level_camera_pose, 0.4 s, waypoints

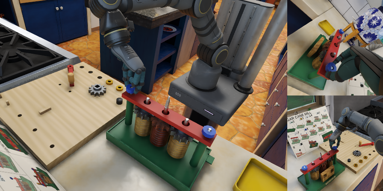R 3 303 428, -1 100 0, 69 0 -73, 14, tips 13 21 105, 13 57 106, 5 37 53. Base. Camera 471, 7 61 79, 99 -11 0
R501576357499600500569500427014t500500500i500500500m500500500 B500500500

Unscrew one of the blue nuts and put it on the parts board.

R501576357499600500569500428000t500511498i502488497
